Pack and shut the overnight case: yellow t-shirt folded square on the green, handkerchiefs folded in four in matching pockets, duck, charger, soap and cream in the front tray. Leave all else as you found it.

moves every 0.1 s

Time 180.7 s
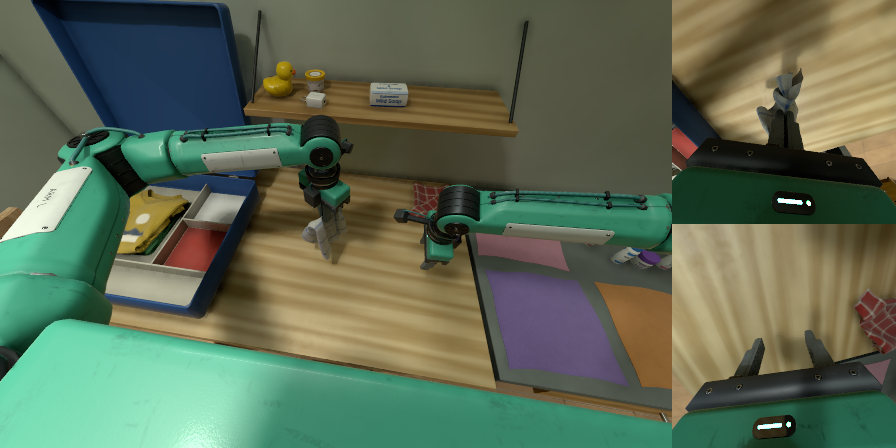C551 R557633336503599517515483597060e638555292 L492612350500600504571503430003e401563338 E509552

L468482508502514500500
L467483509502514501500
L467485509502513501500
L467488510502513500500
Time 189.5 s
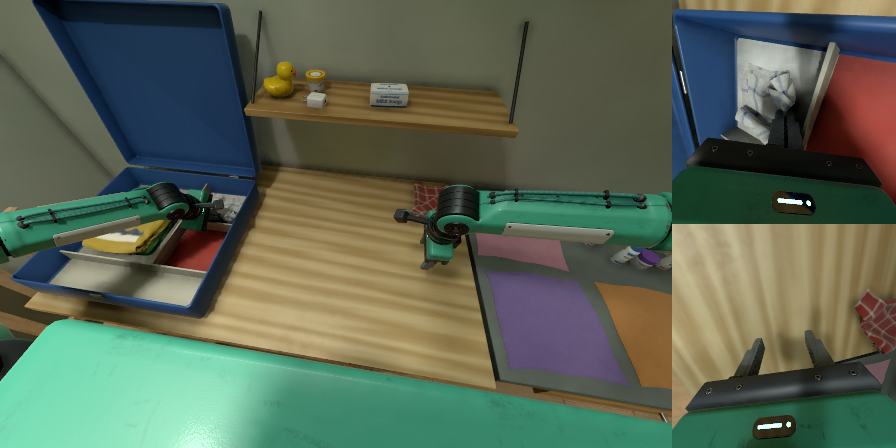C551 R557634336503599517515483597060e638554292 L403650382508586550487550415002e348564286 E509552

hold
L501498500499500500506
L501498501498500501512
L501498501
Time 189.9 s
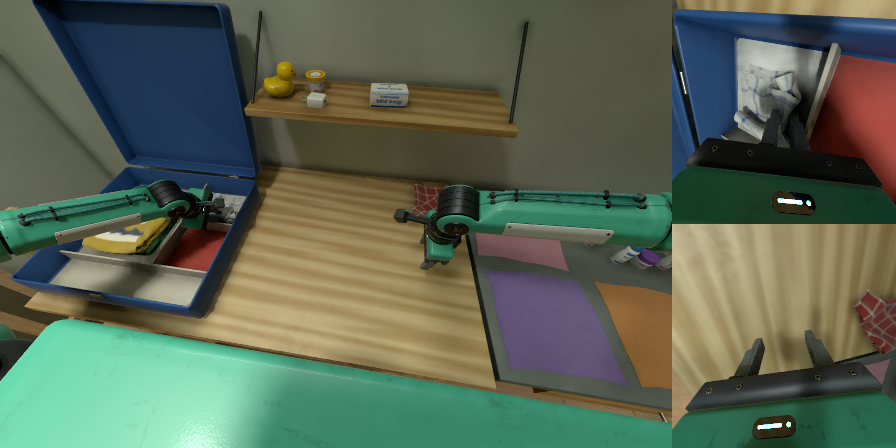C551 R557634336503599517515483597060e638554292 L403650382508587549487549414014e349564286 E509552

L501497500499500500507
L500496500499500500500
L500497499498500500500
L500495498
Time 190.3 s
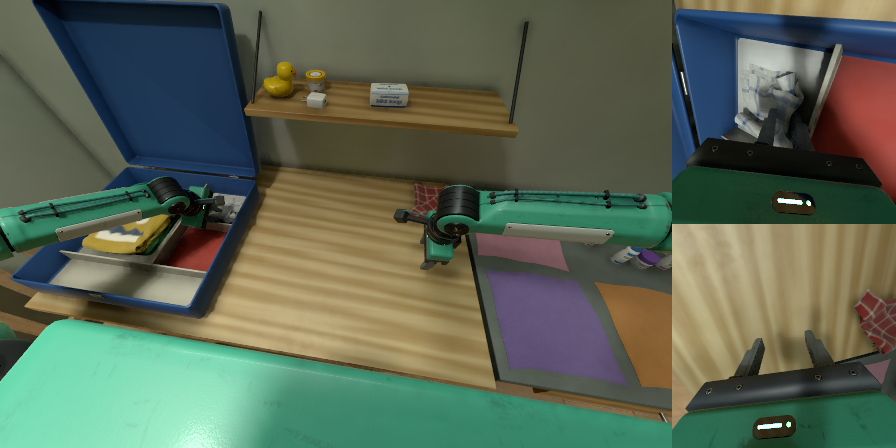C551 R557634336503599517515483597060e638554292 L403649382508588546487547413021e349564287 E509552

L500493496499500501503
L500492494498500501500
L500490492
L500487494497500500500
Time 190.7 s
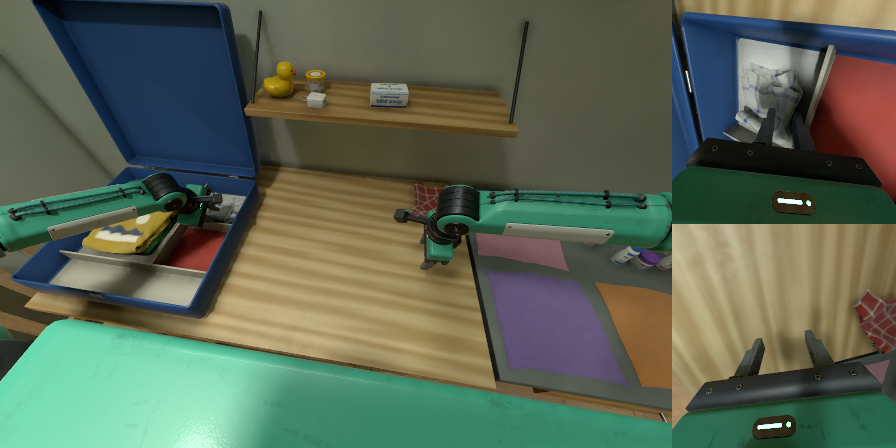C551 R557634336503599517515483597060e638554292 L403646380507590544486545412024e348563286 E509552

L501485496496500501506
L503481498494500501500
L506476498491500501500
L510472498490500502500
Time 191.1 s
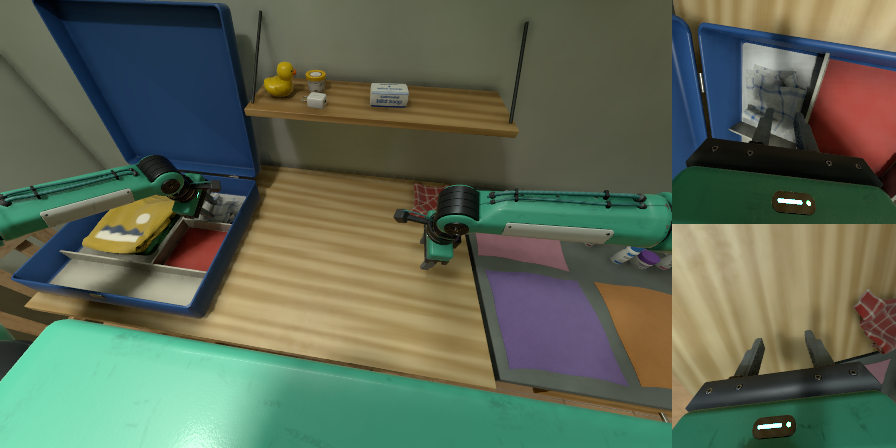C551 R557634336503599517515483597060e638554292 L405637379506594534486535407030e348561287 E509552

L513470497490500502510
L514470497491500501500
L512472498491500501500
L511475498490500502500e509494518
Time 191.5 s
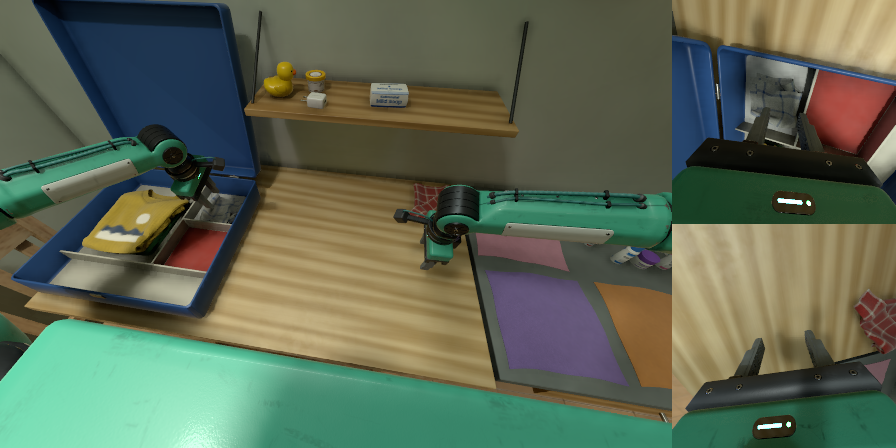C551 R557634336503599517515483597060e638554292 L410625379504598521485521403040e351560293 E509552

L509480498491500502500
L506488498495500501500
hold
hold
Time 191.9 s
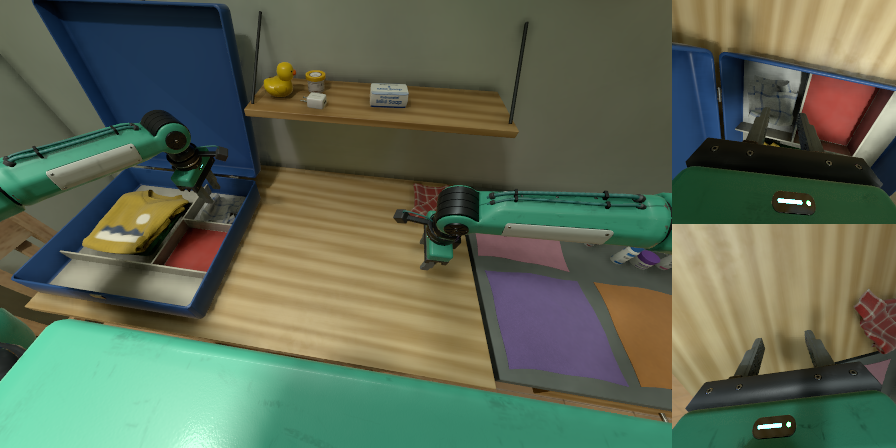C551 R557634336503599517515483597060e638554292 L412621378503599514485514402040e353559297 E509552

L500499499
hold
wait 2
L500500500
hold
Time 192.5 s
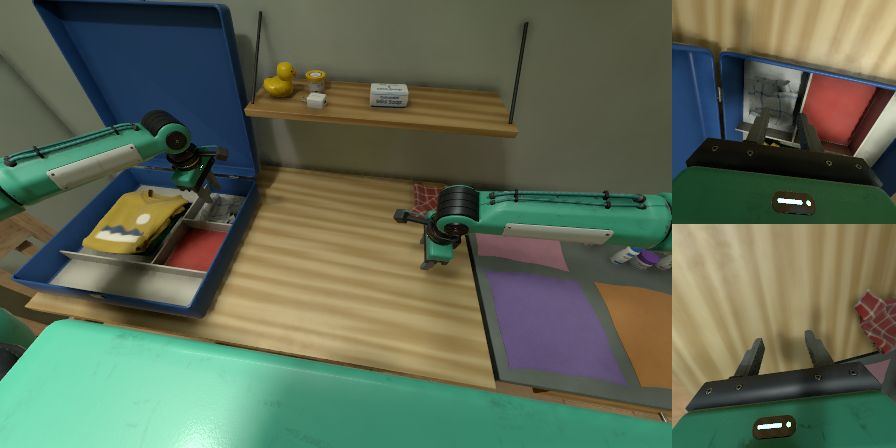C551 R557634336503599517515483597060e638554292 L412622379503599514485514402040e353559297 E509552

hold
hold
L518496494500497500500
L536494489501495499503
L545493487502494499500
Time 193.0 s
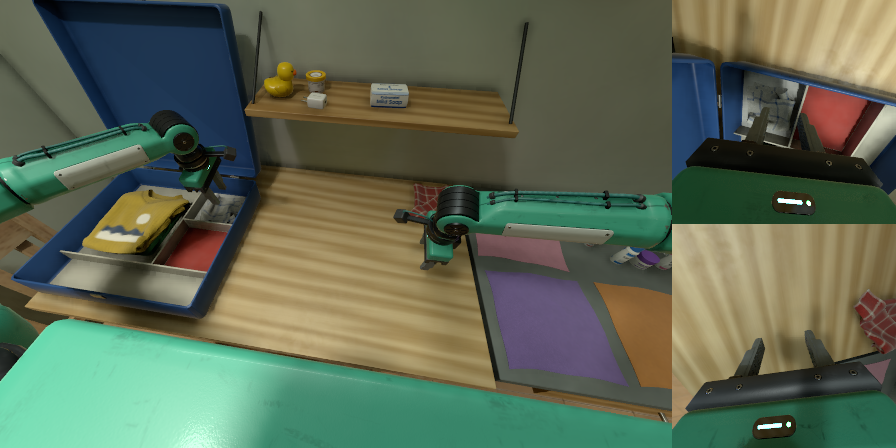C551 R557634336503599517515483597060e638554292 L419621377503599515489515402043e355559300 E509552

L547493486502493499500
L549492485501493498500e517502523
L550492486501493498507e519501525
L552492486501493498500e525503529
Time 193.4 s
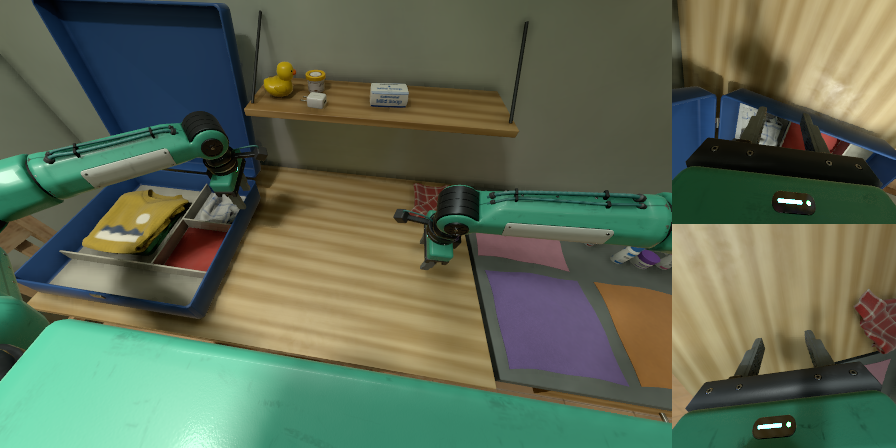C551 R557634336503599517515483597060e638554292 L439618371503598517500517402050e361560308 E509552

L552494487501494499500e526505529
L550495489502494499500e529506529
L548497490502493498500e529505527
L549499491501493497500
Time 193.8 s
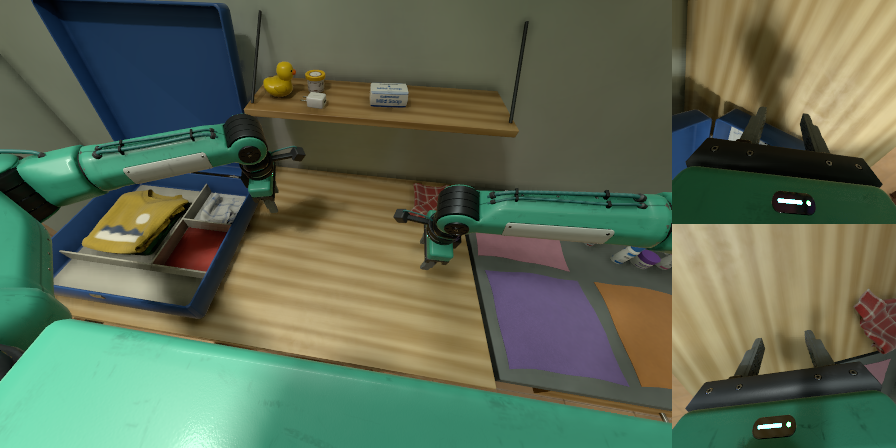C551 R557634336503599517515483597060e638554292 L458616367503598520508519402050e373562320 E509552

L549500494501493496500
L552502496501493496500
L554504499501493496500
L554506501501493495500
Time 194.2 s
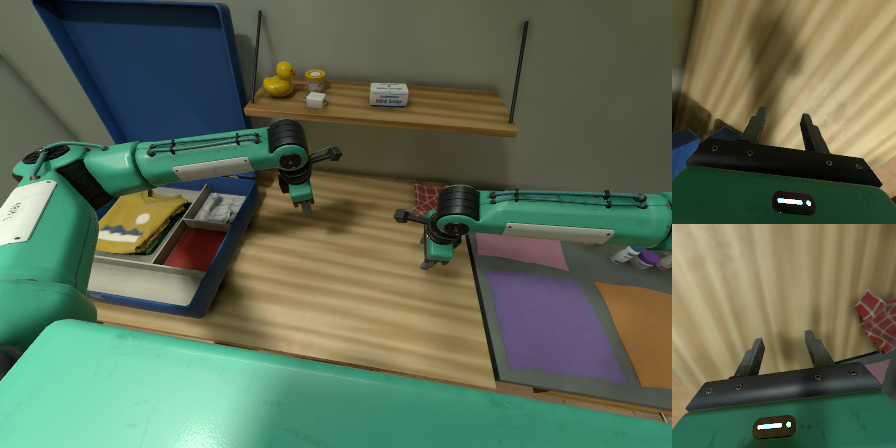C551 R557634336503599517515483597060e638554292 L480617365506597522520520404050e390566332 E509552

L553507504501493495500e544509520
L551508505501493495500
L551508506501493495500
L550510506501493495500
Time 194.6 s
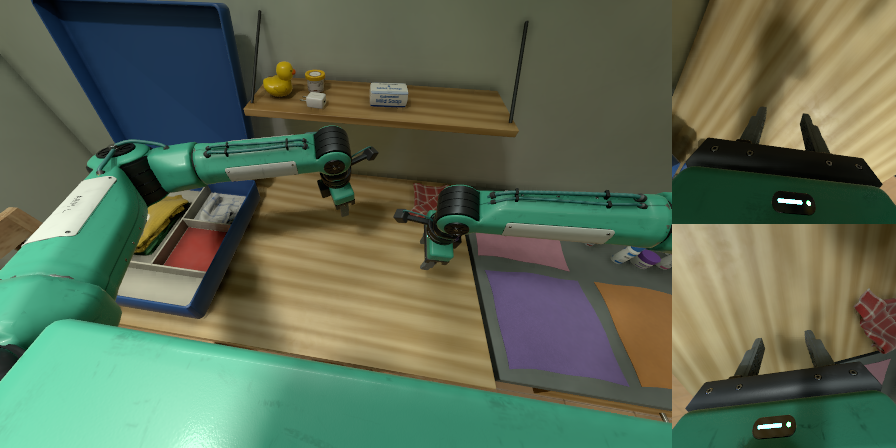C551 R557633336503599517515483597060e638554292 L506621367510597523533519408050e409571339 E509552

L546510506501493495500
L543510505501493495500
L540509505502493495500
L536509505501495497500e535506503
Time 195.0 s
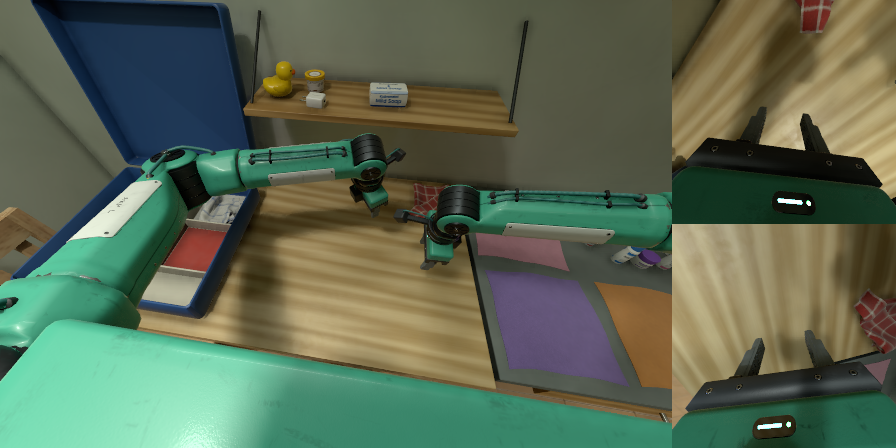C551 R557634336503599517515483597060e638554292 L525626370514596526544517412050e426576342 E509552

L534511506499496498500e535504502
L533512508499496498500
L530513508499496498500
L529514508498496498500
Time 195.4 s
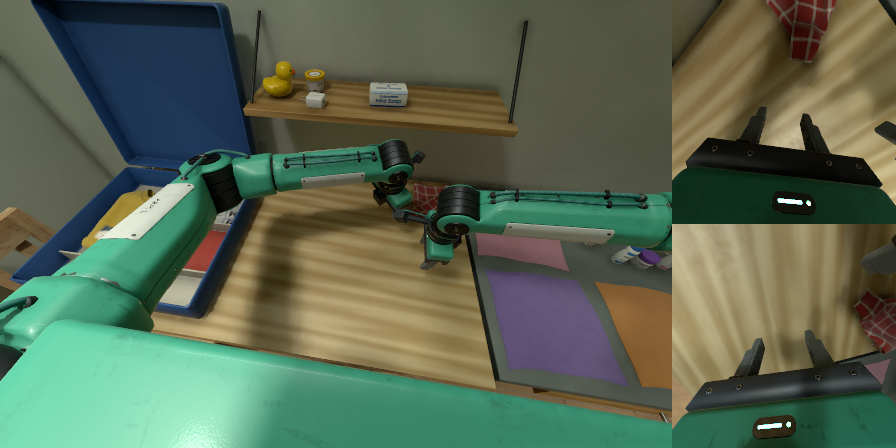C551 R557633336503599517515483597060e638554292 L540631374515596525550515415050e440578342 E509552

L529515509498496498500
L528516509499496498500
L526516509499496498500
L524514508498496498500
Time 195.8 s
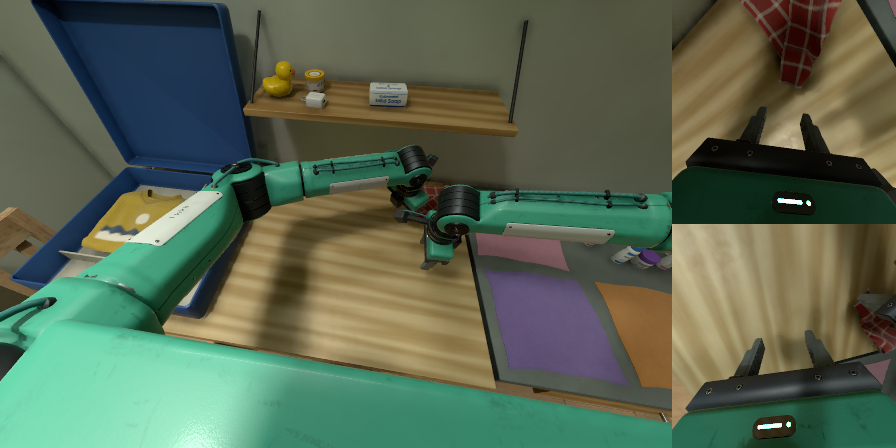C551 R557633336503599517515483597060e637554292 L553638378515596523556511418050e454582339 E509552

L522511507498497498500
L519510506499497498500
L515508505499496498500
L508504503
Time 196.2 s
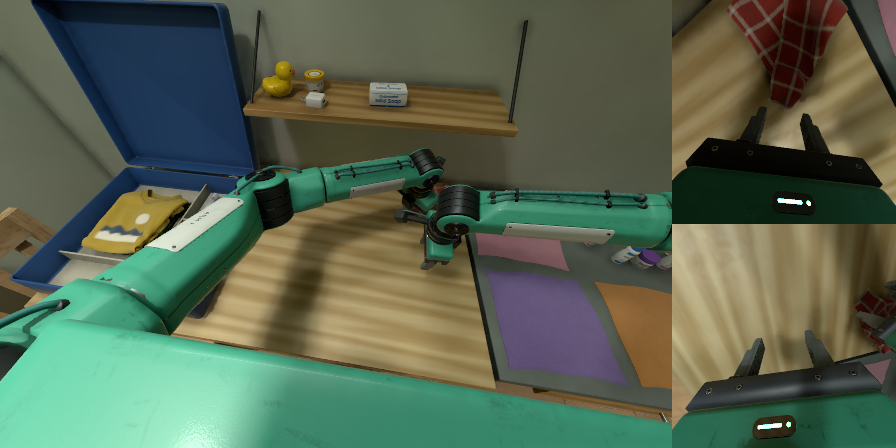C551 R557633336503599517515483597060e637554292 L562643381517596521560507420050e465583336 E509552

hold
hold
hold
hold
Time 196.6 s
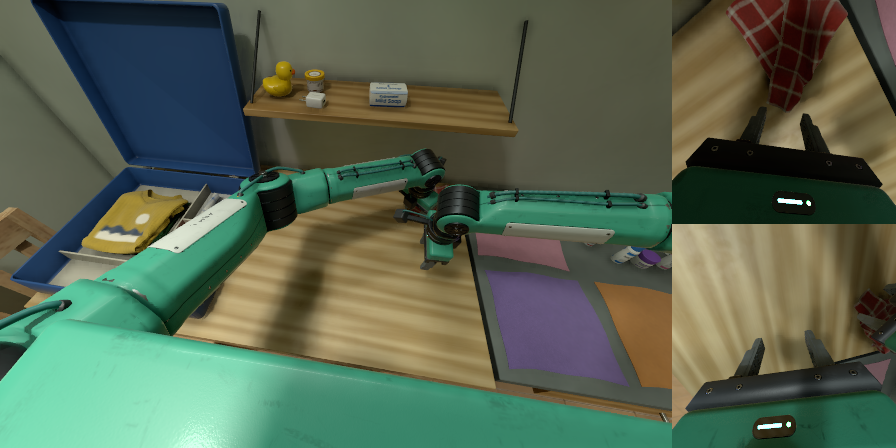C551 R557633336503599517515483597060e637554292 L562644381517596521561507421050e466584336 E509552

hold
L498499499
hold
hold
hold
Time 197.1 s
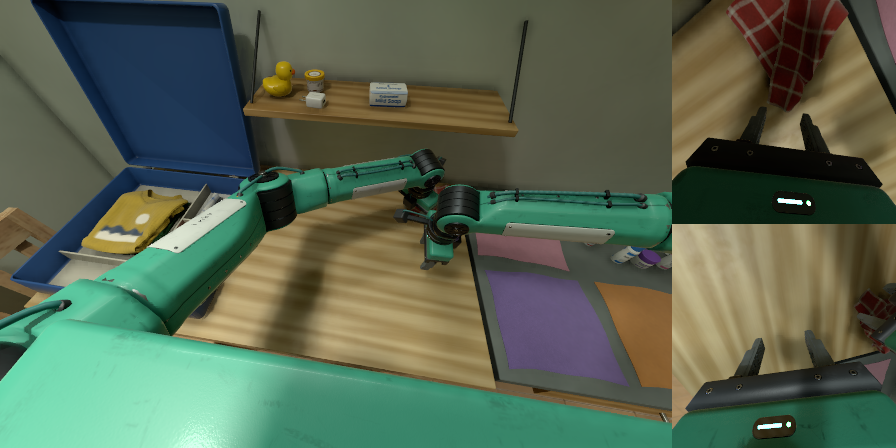C551 R557633336503599517515483597060e637554292 L562644381517596521561507421050e466584336 E509552

L499503503498501501500
L500507506495502502500
L501509507494503502500
L501509507495503502500
